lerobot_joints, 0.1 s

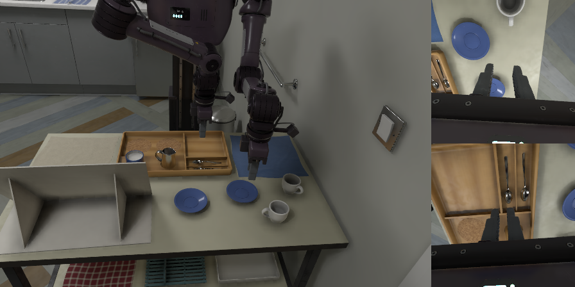R joints 85 -2 -116 103 -65 -10 101, 299 59 141, -1 -1 -100, 100 3 -1, 11. L joints 24 -3 -3 83 -5 -107 -88, 565 186 187, -1 -1 -100, 99 -13 -1, 30. Torso joints 900. Base. Camera 1219 -12 758, -81 11 -58, 8 99 7
{"right_j1.pos": 85.1, "right_j2.pos": -1.7, "right_j3.pos": -116.2, "right_j4.pos": 102.9, "right_j5.pos": -65.4, "right_j6.pos": -10.3, "right_j7.pos": 101.5, "right_grip.pos": 10, "left_j1.pos": 23.8, "left_j2.pos": -3.2, "left_j3.pos": -3.3, "left_j4.pos": 83.3, "left_j5.pos": -5.4, "left_j6.pos": -107.3, "left_j7.pos": -87.9, "left_grip.pos": 27, "t1.pos": 900.0, "forward.pos": 0.0, "left.pos": 0.0, "turn_left.pos": 0.0}

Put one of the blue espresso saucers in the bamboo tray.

{"right_j1.pos": 85.0, "right_j2.pos": -2.1, "right_j3.pos": -116.2, "right_j4.pos": 102.2, "right_j5.pos": -65.5, "right_j6.pos": -10.1, "right_j7.pos": 101.4, "right_grip.pos": 10, "left_j1.pos": 23.9, "left_j2.pos": -3.2, "left_j3.pos": -2.9, "left_j4.pos": 83.1, "left_j5.pos": -5.5, "left_j6.pos": -107.2, "left_j7.pos": -88.2, "left_grip.pos": 27, "t1.pos": 900.1, "forward.pos": -14.0, "left.pos": -38.1, "turn_left.pos": 0.0}
